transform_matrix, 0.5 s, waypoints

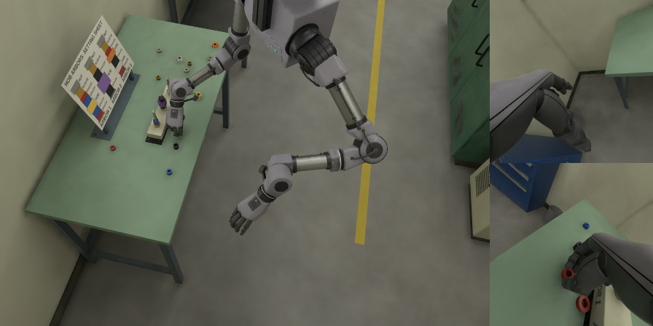R 386 -193 17, 0 0 -100, 63 77 0, 18, tips 15 28 124, 22 61 126, 5 60 125, -11 40 61, -27 38 55. L 408 432 305, 0 0 -100, -100 0 0, 96, tips 15 12 123, 26 -105 124, 5 -106 125, -16 -106 122, -40 -102 103. Base. Camera 750 895 1677, -28 -41 -87, -85 52 3
right matrix: -0.774 0.633 -0.002 0.386 0.633 0.774 0.000 -0.193 0.001 -0.001 -1.000 0.017; gripper: 0.018; thumb: 0.015 0.028 0.124; index: 0.022 0.061 0.126; middle: 0.005 0.060 0.125; ring: -0.011 0.040 0.061; little: -0.027 0.038 0.055
left matrix: 0.001 -1.000 0.001 0.408 -1.000 -0.001 0.001 0.432 -0.001 -0.001 -1.000 0.305; gripper: 0.096; thumb: 0.015 0.012 0.123; index: 0.026 -0.105 0.124; middle: 0.005 -0.106 0.125; ring: -0.016 -0.106 0.122; little: -0.040 -0.102 0.103
base: 0.000 0.000 0.000

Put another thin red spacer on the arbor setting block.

right matrix: -0.859 0.511 0.002 0.370 0.511 0.859 -0.002 -0.258 -0.003 0.000 -1.000 0.121; gripper: 0.003; thumb: 0.017 0.046 0.119; index: 0.021 0.050 0.122; middle: 0.005 0.053 0.122; ring: -0.011 0.041 0.057; little: -0.027 0.038 0.053
left matrix: 0.001 -1.000 0.001 0.408 -1.000 -0.001 0.000 0.432 0.000 -0.001 -1.000 0.305
